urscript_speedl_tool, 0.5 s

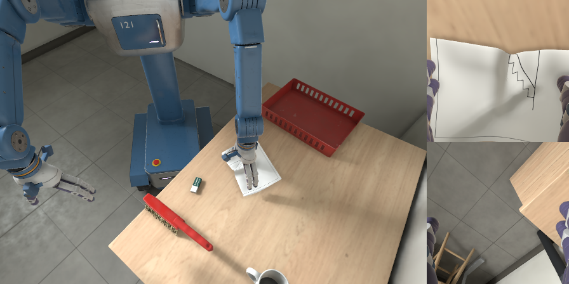R -417 600 275, 0 100 -2, 99 0 13, 126, tips 0 -75 146, 12 74 147, -12 74 147. L 91 754 453, 0 100 -1, -40 1 91, 126, tips 0 75 146, 12 -74 147, -12 -74 147. Camera 799, -1 80 61, 100 2 0

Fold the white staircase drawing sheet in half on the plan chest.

speedl(in_tool([0.000, 0.000, 0.000, 0.00, 0.00, 0.00]), a=5) # right
rq_move(0) # right
set_thumb([0.000, 0.000, 0.000]) # right
set_index([0.000, 0.000, 0.000]) # right
set_middle([0.000, 0.000, 0.000]) # right
speedl(in_tool([0.000, 0.022, -0.012, 0.00, 0.00, 0.00]), a=5) # left
rq_move(0) # left
set_thumb([0.000, 0.000, 0.000]) # left
set_index([0.000, 0.000, 0.000]) # left
set_middle([0.000, 0.000, 0.000]) # left
